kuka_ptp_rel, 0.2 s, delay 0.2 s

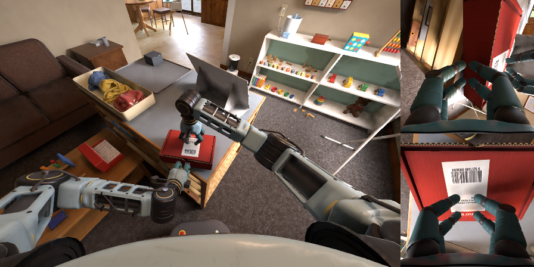R joints 56 4 -61 80 49 -104 -17, 481 15 912, 4 -1 -100, 22 98 0, 23, tips 19 -20 131, 19 19 131, -19 19 131, -19 -20 131. L joints 48 40 -103 135 -9 -86 -89, 356 56 867, 71 -16 -68, 67 -15 73, 4, tips 18 10 131, 19 -10 131, -19 -10 131, -19 10 131. Torso joints 722. Base. Head -3 53. Camera 128 -3 1418, 60 -3 -80, -5 -100 0

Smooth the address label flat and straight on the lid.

R: PTP_REL {A1 -0.26, A2 -0.03, A3 -0.20, A4 -0.39, A5 -0.21, A6 0.50, A7 -0.19}
R: GRIP(23.9)
L: PTP_REL {A1 0.03, A2 0.01, A3 0.05, A4 -0.07, A5 0.10, A6 0.09, A7 -0.02}
L: GRIP(4.2)
